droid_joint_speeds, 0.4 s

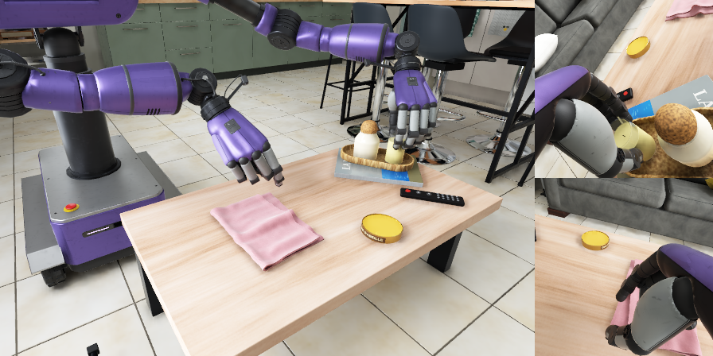R joints 67 -18 -93 68 12 -69 112, 664 422 82, 3 42 -91, 100 -10 -1, 30, tips 26 43 218, 36 122 220, 3 76 129, -17 70 116, -37 68 104. L joints 43 56 -3 46 84 -76 -74, 738 935 118, 0 0 -100, -82 57 0, 54, tips 27 -40 218, 37 -119 219, 7 -120 219, -22 -114 213, -48 -118 192. Torso joints 189. Camera 1441 -99 584, -73 49 -48, 55 83 0

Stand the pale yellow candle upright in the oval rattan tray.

[0.00, 0.00, 0.00, 0.00, 0.00, 0.00, 0.00, 0.82, 0.000, 0.000, 0.000, 0.000, 0.000, 0.000, 0.000, 0.000, 0.000, 0.000, 0.000, 0.000, 0.000, 0.000, 0.000, 0.00, 0.00, 0.00, 0.00, 0.00, 0.00, 0.00, 0.64, -0.002, 0.045, 0.007, 0.002, -0.034, 0.006, 0.000, -0.024, 0.005, 0.000, -0.010, 0.000, 0.000, -0.011, 0.000, 0.000]
